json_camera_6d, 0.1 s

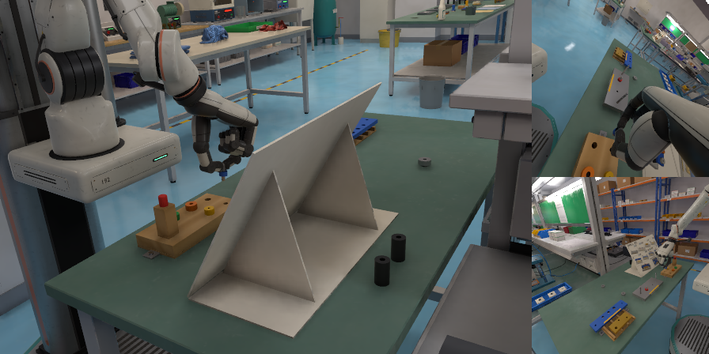R -86 -11 1055, 5 93 35, 73 -27 63, 0, tips 24 53 154, 27 77 156, 9 64 89, -15 61 79, -31 59 72. Base. Camera 465, -7 -92 -37
{"arm": {"position": [-0.086, -0.011, 1.055], "rotation": [-0.681, -0.226, 0.696, 0.730, -0.274, 0.626], "gripper": 0.000, "thumb": [0.024, 0.053, 0.154], "index": [0.027, 0.077, 0.156], "middle": [0.009, 0.064, 0.089], "ring": [-0.015, 0.061, 0.079], "little": [-0.031, 0.059, 0.072]}, "base": [0.000, 0.000, 0.000]}

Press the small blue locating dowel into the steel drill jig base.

{"arm": {"position": [-0.079, -0.042, 1.092], "rotation": [-0.655, -0.239, 0.717, 0.755, -0.225, 0.616], "gripper": 0.000, "thumb": [0.025, 0.061, 0.151], "index": [0.027, 0.070, 0.152], "middle": [0.009, 0.064, 0.089], "ring": [-0.015, 0.061, 0.079], "little": [-0.030, 0.059, 0.073]}, "base": [0.000, 0.000, 0.000]}
